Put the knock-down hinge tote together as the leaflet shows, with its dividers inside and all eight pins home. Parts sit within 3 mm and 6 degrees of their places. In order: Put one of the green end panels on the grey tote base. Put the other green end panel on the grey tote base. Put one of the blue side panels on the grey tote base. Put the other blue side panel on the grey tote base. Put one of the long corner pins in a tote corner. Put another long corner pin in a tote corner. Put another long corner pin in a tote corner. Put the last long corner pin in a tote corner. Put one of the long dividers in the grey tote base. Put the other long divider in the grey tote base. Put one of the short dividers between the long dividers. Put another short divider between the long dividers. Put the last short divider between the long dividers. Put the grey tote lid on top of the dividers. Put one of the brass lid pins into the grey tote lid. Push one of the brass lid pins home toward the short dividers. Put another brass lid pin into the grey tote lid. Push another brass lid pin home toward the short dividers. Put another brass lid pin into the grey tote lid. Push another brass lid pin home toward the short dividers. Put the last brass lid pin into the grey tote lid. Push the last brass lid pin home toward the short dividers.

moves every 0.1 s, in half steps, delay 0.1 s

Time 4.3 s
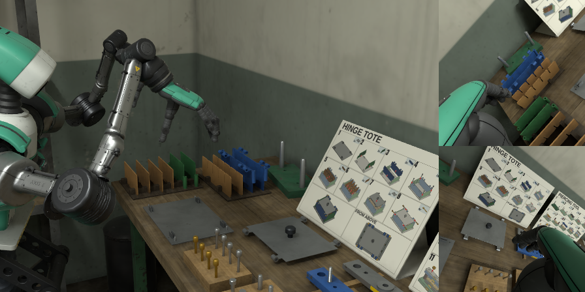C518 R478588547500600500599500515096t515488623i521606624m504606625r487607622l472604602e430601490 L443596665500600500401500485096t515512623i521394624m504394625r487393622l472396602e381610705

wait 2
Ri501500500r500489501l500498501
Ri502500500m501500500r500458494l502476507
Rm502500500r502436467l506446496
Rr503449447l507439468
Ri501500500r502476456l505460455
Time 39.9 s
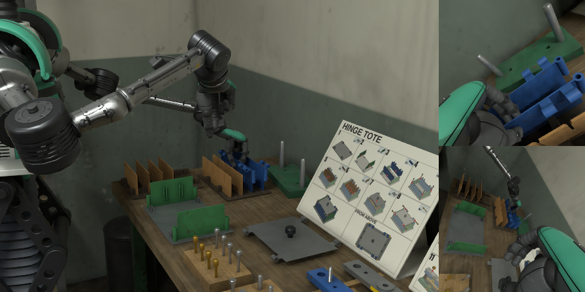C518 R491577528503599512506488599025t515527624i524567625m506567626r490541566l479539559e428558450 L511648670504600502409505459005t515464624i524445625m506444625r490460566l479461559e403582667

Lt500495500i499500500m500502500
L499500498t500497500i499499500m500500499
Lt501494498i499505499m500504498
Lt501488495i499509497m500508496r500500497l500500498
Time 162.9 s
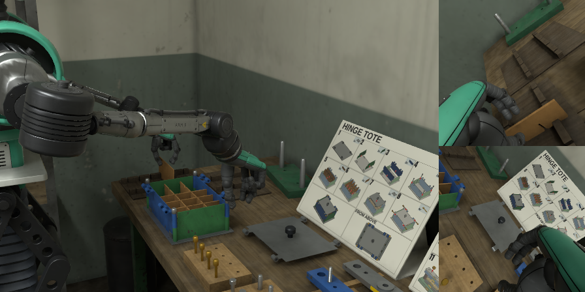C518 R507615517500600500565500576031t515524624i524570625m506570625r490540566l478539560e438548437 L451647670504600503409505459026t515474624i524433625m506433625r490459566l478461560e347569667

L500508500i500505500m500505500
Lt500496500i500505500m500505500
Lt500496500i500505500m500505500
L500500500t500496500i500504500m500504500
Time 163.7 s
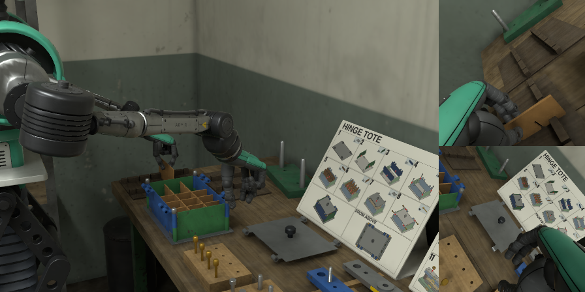C518 R507615517500600500565500576031t515524624i524570625m506570625r490540566l478539560e438548437 L451650670504600503409505459006t515464624i524444626m506444626r490459566l478461560e348571667

Lt500495500
Lt500496499i499502499m500502499
Lt501489496i498504498m499503497r500500498l501499498
Lt502483493i498507496m499506495r500500497
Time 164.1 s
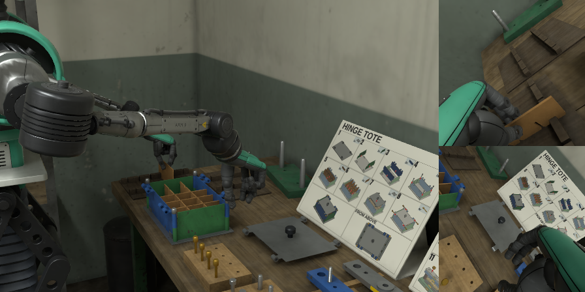C518 R507615517500600500565500576031t515524624i524570625m506570625r490540566l478539560e438548437 L451650670504600503409505459000t515463625i524448626m507448626r490459566l478461560e348571667

Lt502483493i498508496m499508495l501500497
Li498510496m499509496r500500497l501500497
Lr500500497
Lr500500497l500500498
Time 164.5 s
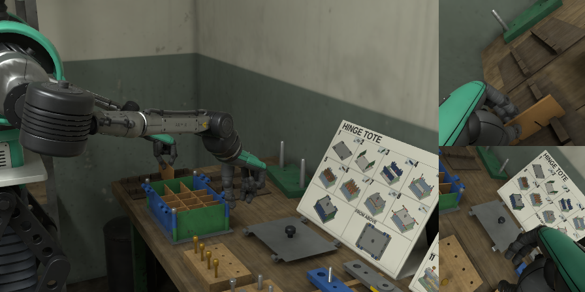C518 R507615517500600500565500576031t515524624i524570625m506570625r490540566l478539560e438548437 L451650670504600503409505459000t515460624i524447625m506447625r490460563l479461557e348571667

L500484500i497509497r500500497l500500498
L500456500
L500428500t502483494r500499497l500499498
L498406501
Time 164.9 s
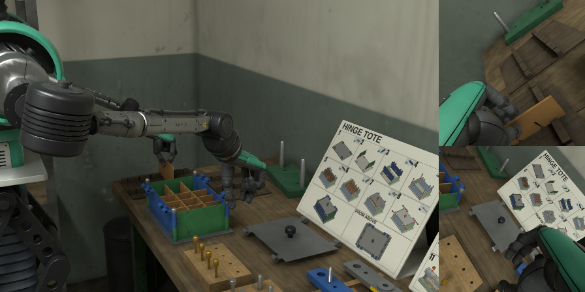C518 R507615518500600500565500576031t515524624i524570625m506570625r490540566l478539560e438548437 L451646670504600503409505459000t515461624i523448626m505448625r490460560l479460554e347569667

L500404494498504501500
L503414481498512501500r499499498l500499498
L507438465500524500500
L512470451500532500500
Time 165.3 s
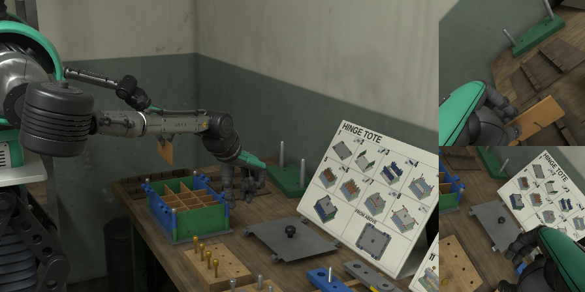C518 R507615517500600500565500576031t515524624i524570625m506570625r490540566l478539560e438548437 L452627668505600502407505463000t515461624i523448626m505448625r490459557l479459552e344561670

L514492443500536500500r500498499
L513500441500538500500
L512500443499538498500e517500502
L513500441498538499500
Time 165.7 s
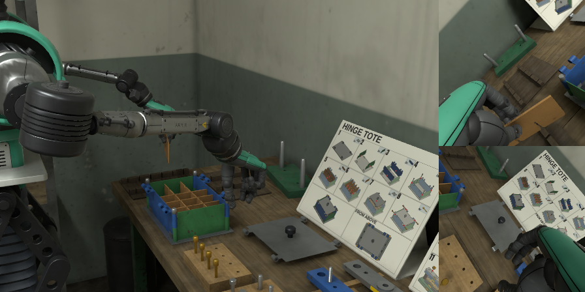C518 R507615517500600500565500576031t515524624i524570625m506570625r490540566l478539560e438548437 L454623657505600502401505487000t515461624i523448626m505448625r490457556l478459551e345561670

L513500441498538499500
L513500441499538498500
L514500443499538498500
L514500443500538500500
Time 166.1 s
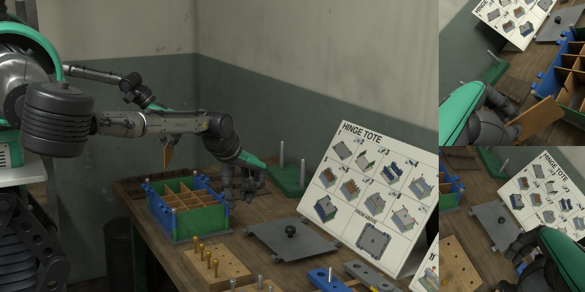C518 R507615517500600500565500576031t515524624i524570625m506570625r490540566l478539560e438548437 L457623644506600500401506516000t515461624i523448626m505448625r490457556l478459551e350563670

L515500440498538501500
L513500441498536499500
L514500443499536498500
L514500443499538498500
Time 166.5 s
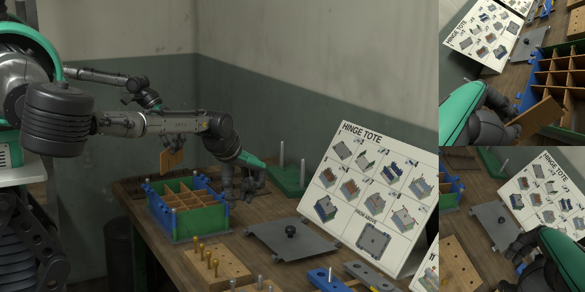C518 R507615517500600500565500576031t515524624i524570625m506570625r490540566l478539560e438548436 L460624632506600497410507542000t515461624i523448626m505448625r490457556l478459551e356566669

L514502445500538500500
L513506447500534500500
L512514458499526498500
L507522471499518498500
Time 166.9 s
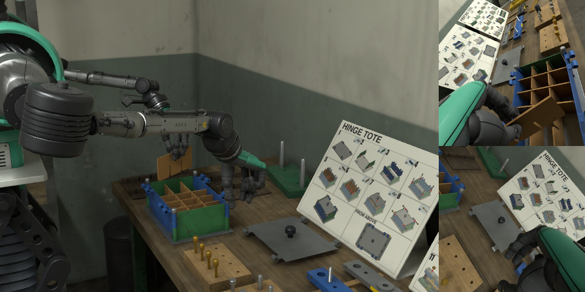C518 R507615517500600500565500576031t515524624i524570625m506570625r490540566l478539560e438548436 L463624620506600496424507565000t515461624i523448626m505448625r490457556l478459551e365570666

L502520485500510500500
L499510496t501483493m500507496
hold
hold
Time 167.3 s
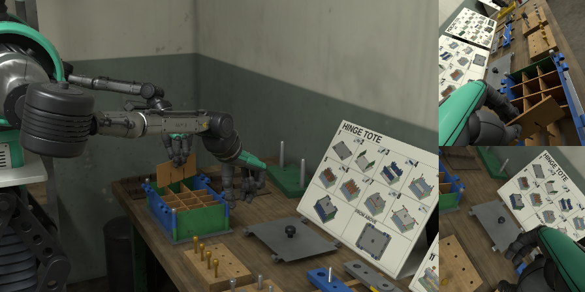C518 R507615517500600500565500576031t515524624i524570625m506570625r490540566l478539560e438548437 L464628616506600495431508572000t515461624i523448626m506448625r490457556l478459551e368573665

hold
L500510500496500501500
L500520500494500502500
L502518499496508501500
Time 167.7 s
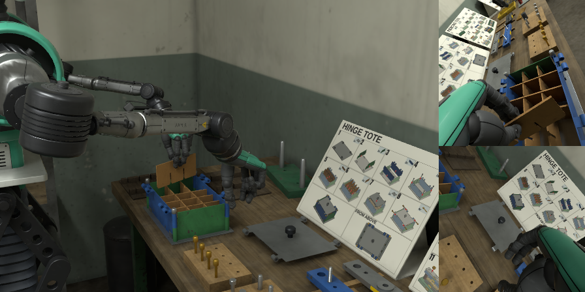C518 R507615517500600500565500576031t515524624i524570625m506570625r490540566l478539560e438548436 L464629616506600494430508571000t514461624i523448626m506448625r490457556l478459551e368573664

L502508499498518501500
L500502500500526500500
L499498498500528500500
L500498500500528500500
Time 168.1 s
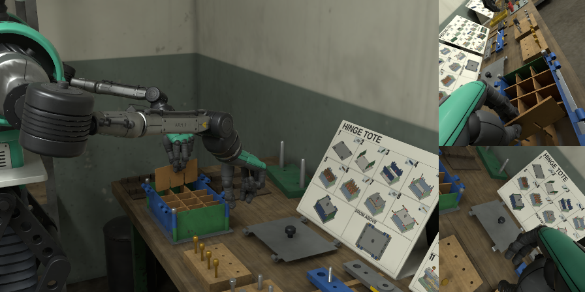C518 R507615517500600500565500576031t515524624i524570625m506570625r490540566l478539560e438548436 L464632615504600492439509579000t514461624i523448626m506448625r490457556l478459551e370575663

L500500500500528500500
L500500500500522500500
L500500500500514500500
L499508502500508500500
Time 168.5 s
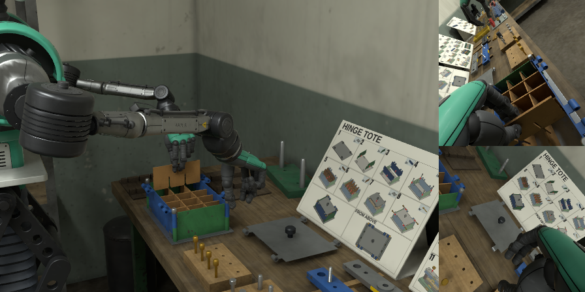C518 R507615517500600500565500576031t515524624i524570625m506570625r490540566l478539560e438548436 L464631615503600491455509589000t514461624i523448626m506448625r490457556l478459551e375576661

L498514501e504498499
L500516500
L500512500
L499508498
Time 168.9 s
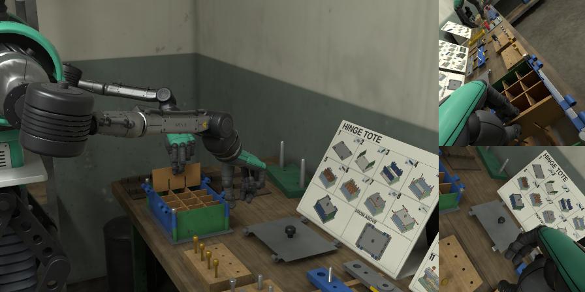C518 R507615517500600500565500576031t515524624i524570625m506570625r490540566l478539560e438548437 L464634616503600491459509591000t514461624i523448626m506448625r490457556l478459551e376576661

hold
hold
hold
L500510500502500501500
L500522500503500505500
